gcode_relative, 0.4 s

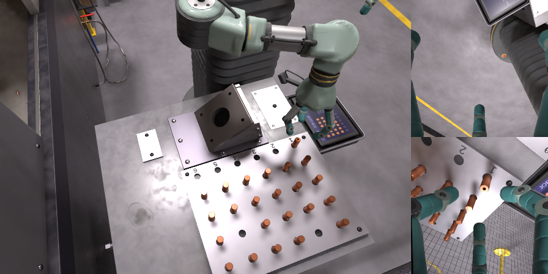R 589 -44 104, 22 -10 -97, 1 99 -10, 58, tips 0 -37 147, 32 18 147, -32 18 146. L 451 202 322, 0 0 -100, 0 -100 0, 142, tips 0 82 147, 71 -41 147, -71 -41 147. Camera 862 -403 705, -48 15 -87, 32 95 -1

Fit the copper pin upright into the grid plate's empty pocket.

T1 G91 G1 X-14.5 Y-0.1 Z40.7 A0.0 B0.0 C0.0 S69.5
T1 M100 (thumb) 0.0 -4.5 0.1
T1 M100 (index) 3.9 2.1 0.1
T1 M100 (middle) -3.9 3.1 0.1
